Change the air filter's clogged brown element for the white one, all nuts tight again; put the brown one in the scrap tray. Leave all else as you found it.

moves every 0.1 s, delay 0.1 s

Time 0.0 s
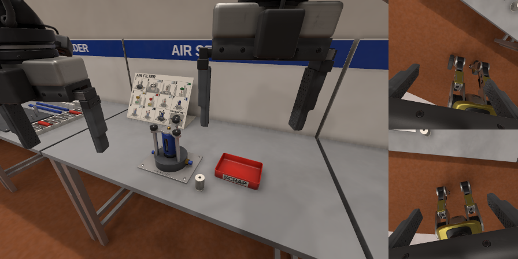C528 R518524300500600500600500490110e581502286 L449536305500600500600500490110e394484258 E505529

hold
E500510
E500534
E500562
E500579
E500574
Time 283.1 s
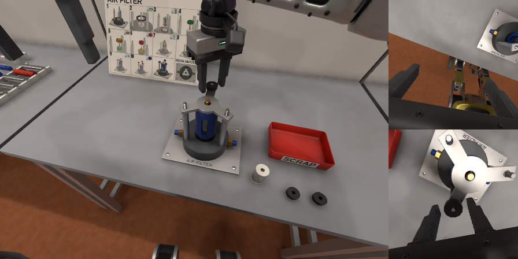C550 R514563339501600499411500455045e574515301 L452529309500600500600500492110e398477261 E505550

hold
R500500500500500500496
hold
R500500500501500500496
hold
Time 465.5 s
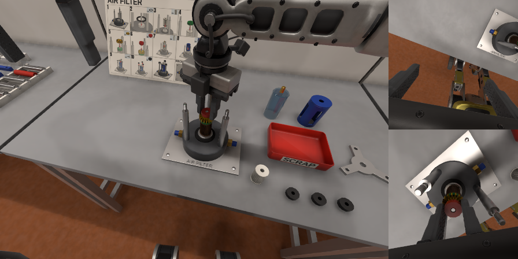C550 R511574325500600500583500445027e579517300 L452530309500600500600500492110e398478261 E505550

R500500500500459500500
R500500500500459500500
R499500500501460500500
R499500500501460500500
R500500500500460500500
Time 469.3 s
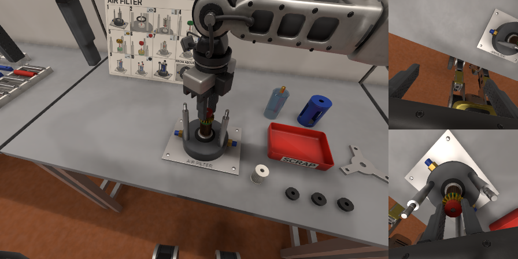C550 R511574325500600500568500574027e579521301 L452530309500600500600500492110e398478261 E505550

hold
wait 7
R500500500500505500500
R500500500500517500500
R500500500500527500500
R500500500500530500500
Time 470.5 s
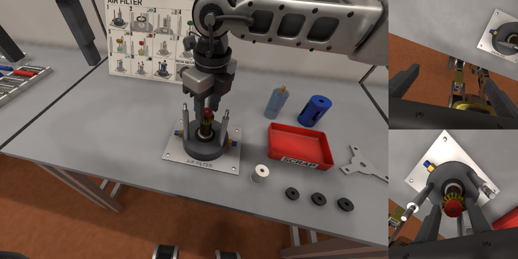C550 R511574325500600500575500566042e579521301 L452530309500600500600500492110e398478261 E505550

R500500500500531500500
R500500500500531500500
R500500500500531500500
R500500500500531500500
R500500500500531500500
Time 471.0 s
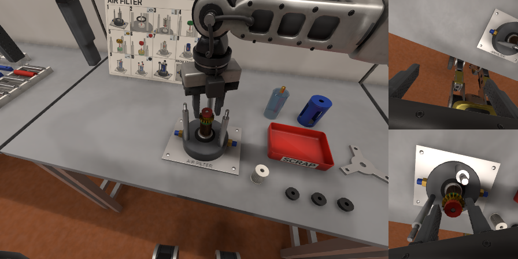C550 R511574325500600500599500514042e579520301 L452530309500600500600500492110e398478261 E505550

R500500500500531500500
R500500500500531500500
R500500500500531500500
R500500500500531500500
R500500500500531500500
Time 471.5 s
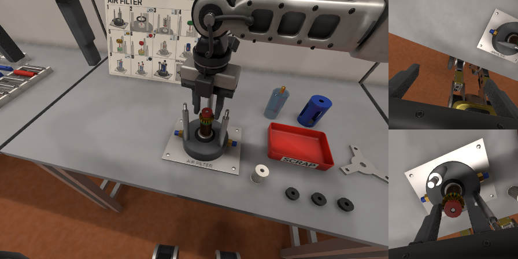C550 R511574325500600500590500457042e578519301 L452530309500600500600500492110e398478261 E505550

R500500500500531500500
R500500500500531500500
R500500500500531500500
R500500500500531500500
R500500500500531500500
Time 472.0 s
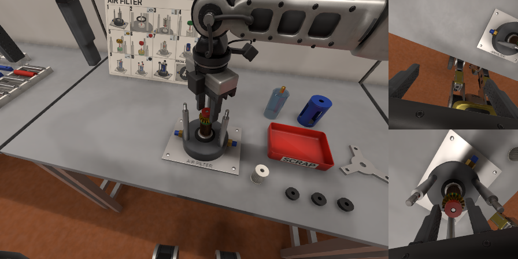C550 R511574325500600500552500415042e578519301 L452530309500600500600500492110e398478261 E505550

R500500500500531500500
R500500500500531500500
R500500500500531500500
R499500500501531500500
R499500500501531500500
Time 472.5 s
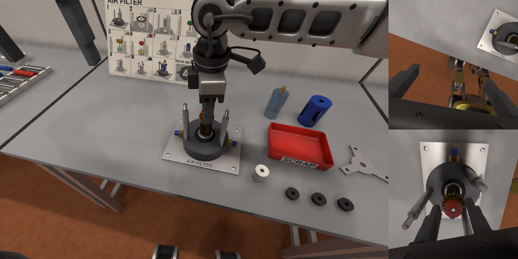C550 R511574325500600500497500400042e578518301 L452530309500600500600500492110e398478261 E505550

R500500500500531500500
R501500500500531500500
R500500500500531500500
R500500499500527500500
R500500500500515500500
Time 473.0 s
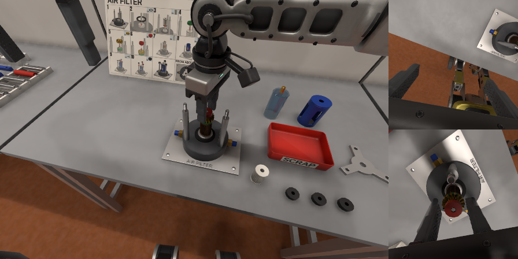C550 R511574325501600500442501418042e578517301 L452530309500600500600500492110e398478261 E505550

R501500500
hold
hold
hold
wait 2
R500500500500500500496
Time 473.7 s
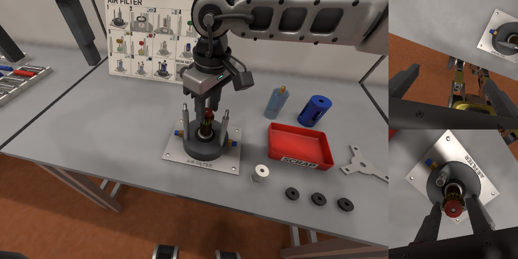C550 R511574325501600500432501427042e578516300 L452530309500600500600500492110e398478261 E505550

hold
R500500500500500500496
hold
R500500500500500500496
hold
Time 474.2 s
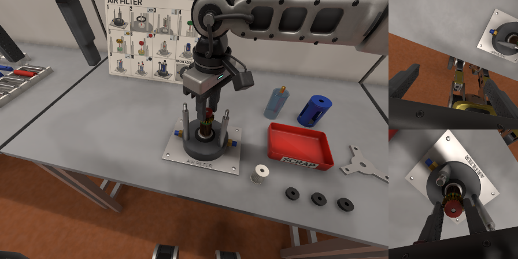C550 R511574325501600500432501427034e578516300 L452530309500600500600500492110e398478261 E505550

R500500500500500500496
hold
R500500500500500500496
hold
R500500500500500500496
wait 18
R500500500500494500500
R500500500500478500500
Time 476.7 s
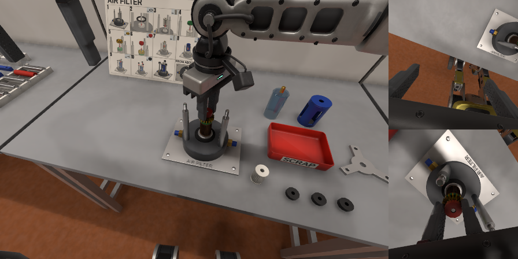C550 R511574325500600500432500427027e578516300 L452530309500600500600500492110e398478261 E505550

R500500500500465500500
R500500500500461500500
R500500500500460500500
R500500500500460500500
R500500500500460500500
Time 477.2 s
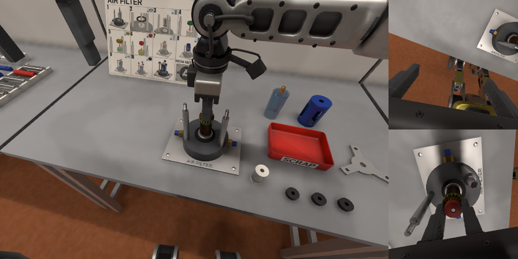C550 R511574325500600500491500400027e578518301 L452530309500600500600500492110e398478261 E505550

R500500500500460500500
R500500500500460500500
R500500500500459500500
R500500500500459500500
R500500500500460500500
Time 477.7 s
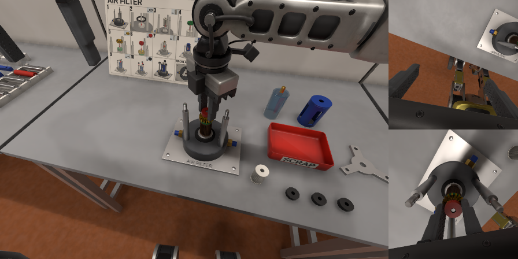C550 R511574325500600501562500421027e579520301 L452530309500600500600500492110e398478261 E505550

R500500500500460500500
R500500500500460500500
R500500500500460500500
R500500500500460500500
R500500500500460500500
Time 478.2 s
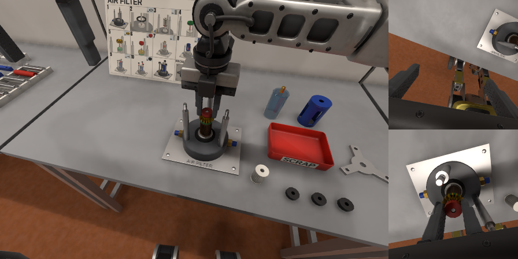C550 R511574325500600500599500484027e579522301 L452530309500600500600500492110e398478261 E505550

R500500500500460500500
R500499500500460500500
R500499500500460500500
R500499500500459500500
R500499500500466500500
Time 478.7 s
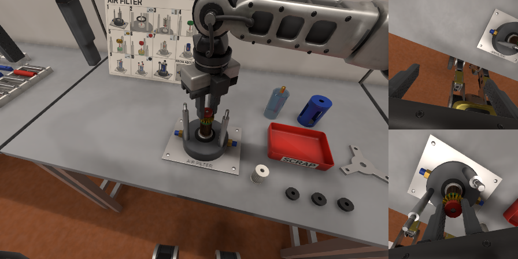C550 R511573325499600500583500555027e579523301 L452530309500600500600500492110e398478261 E505550

R500500500500481500500
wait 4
R500499500
hold
R500498500
hold
R500500500
hold
hold
hold
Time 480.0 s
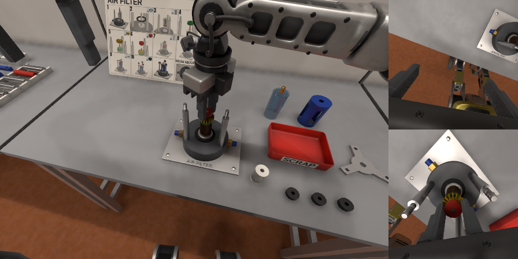C550 R511574325499600500568500574027e579523301 L452530309500600500600500492110e398478261 E505550

hold
hold
hold
hold
hold
hold
hold
hold
hold
hold
hold
hold
hold
R500500500500500500515
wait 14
R499499501
hold
hold
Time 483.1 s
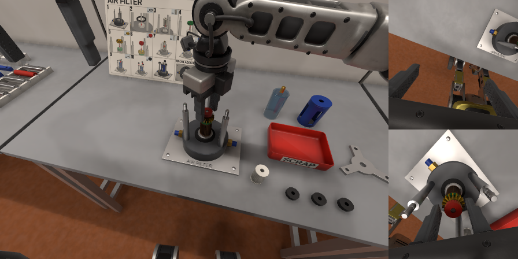C550 R511573326499600500568500574042e578523301 L452530309500600500600500492110e398478261 E505550

hold
R500500500500507500500
R501500499500519500500
R501500499500528500500
R501500500500531500500
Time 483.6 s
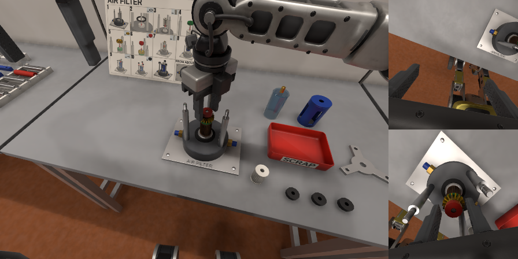C550 R511573325499600500580500560042e578523301 L452530309500600500600500492110e398478261 E505550

R500500500500531500500
R500500500500531500500
R500500500500531500500
R500500500500531500500
R500500500500531500500
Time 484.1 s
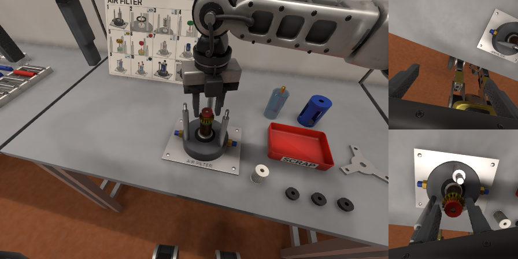C550 R511573325500600500599500512042e579523301 L452530309500600500600500492110e398478261 E505550

R500500500500531500500
R499500500500531500500
R499500500500531500500
R500500500500531500500
R501500499500531500500
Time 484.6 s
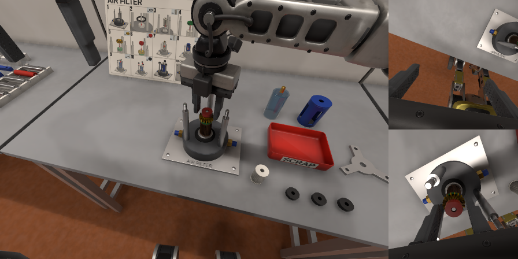C550 R510573325500600500587500450042e578522301 L452530309500600500600500492110e398478261 E505550

R501500499500531500500
R500500500500531500500
R500500500500531500500
R500500500500531500500
R500500500500531500500
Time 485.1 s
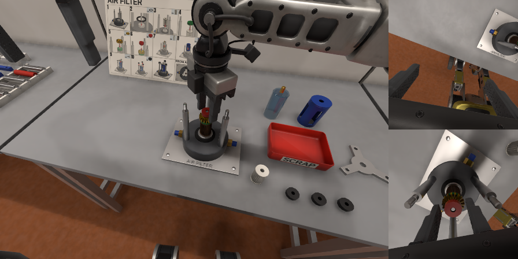C550 R511573325500600500545500411042e579522301 L452530309500600500600500492110e398478261 E505550

R500500500500531500500
R499500500500531500500
R500500500500531500500
R500500500500531500500
R500500500500531500500
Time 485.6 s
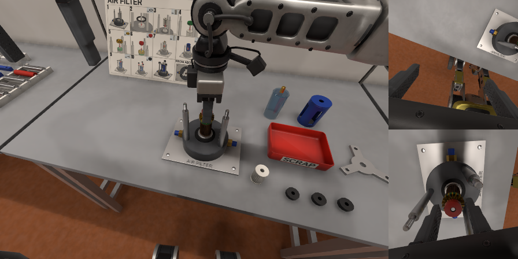C550 R511573325500600500489500401042e578521301 L452530309500600500600500492110e398478261 E505550

R500500500501531500500
R501500500501531500500
R501500500500531500500
R500500500500525500500
R500500501500512500500
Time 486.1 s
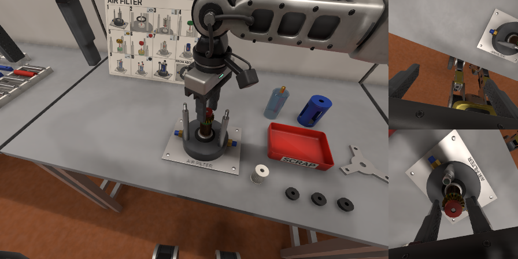C550 R511573325500600500437501422042e579520301 L452530309500600500600500492110e398478261 E505550

hold
R500500500
R500500499500500500500
hold
hold
hold
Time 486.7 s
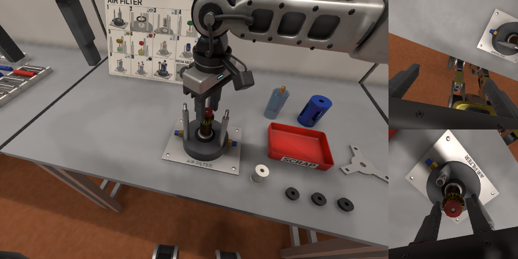C550 R511573325500600500432501426042e578520301 L452530309500600500600500492110e398478261 E505550

R500500500500500500496
hold
R500500500500500500496
hold
R500500500500500500496
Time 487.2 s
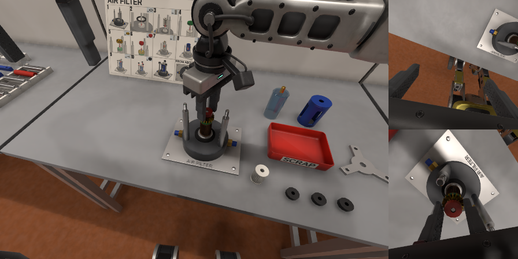C550 R511573325500600500432501426034e579520301 L452530309500600500600500492110e398478261 E505550

hold
R500500500500500500496
hold
R500500500500500500496
hold
R500500500500500500496
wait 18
R500500500500491500500
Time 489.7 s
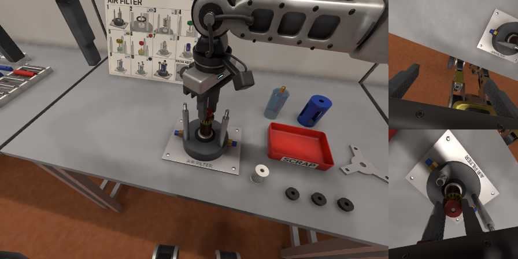C550 R511573325500600500432501426027e579520301 L452530309500600500600500492110e398478261 E505550

R500500500500475500500
R500500501500464500500
R500500501500460500500
R500500501500460500500
R500500500500460500500
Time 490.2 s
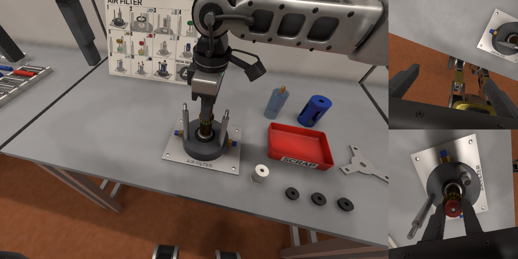C550 R511573325500600501480501402027e579521301 L452530309500600500600500492110e398478261 E505550

R500500500500460500500
R500499500500460500500
R500499500500460500500
R500499500500460500500
R500499500500459500500
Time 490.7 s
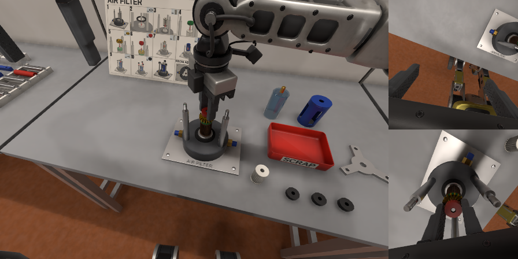C550 R511573325500600501551501414027e579522301 L452530309500600500600500492110e398478261 E505550

R500499500500459500500
R500499500500460500500
R500499500500460500500
R500499500500460500500
R500499500500460500500
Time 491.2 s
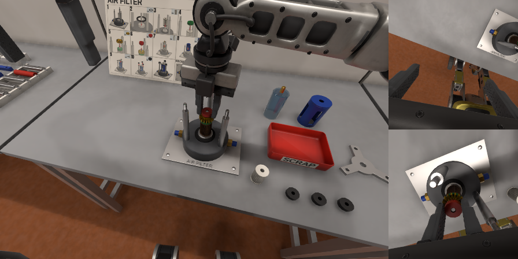C550 R511573325499600500594501465027e579524301 L452530309500600500600500492110e398478261 E505550

R500499500500460500500
R500499500500460500500
R500499500500460500500
R500499500500460500500
R500499500500460500500
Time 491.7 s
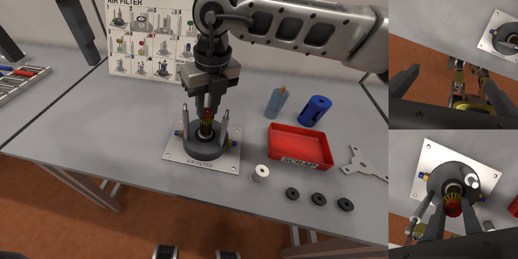C550 R511573325499600500589501545027e579525301 L452530309500600500600500492110e398478261 E505550

R500499500500468500500
R500499500500484500500
hold
hold
R500500500
hold
R500499500
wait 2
R500498500
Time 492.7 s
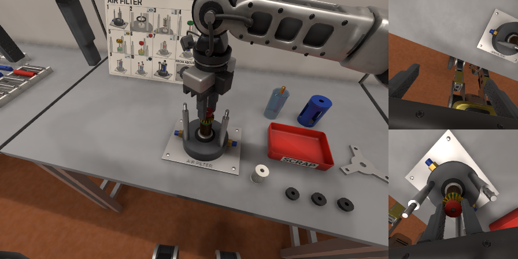C550 R511573325500600500568501574027e578525301 L452530309500600500600500492110e398478261 E505550

hold
R500500500
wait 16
R500500500500500500515
hold
hold
hold
hold
hold
hold
hold
hold
hold
hold
R500500500500504500500
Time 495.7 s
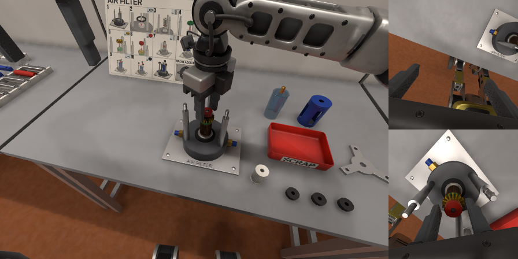C550 R511573326499600500568501574042e578525301 L452530309500600500600500492110e398478261 E505550

R500500500500515500500
R500500500500526500500
R500500500500531500500
R500500500500531500500
R500500500500531500500
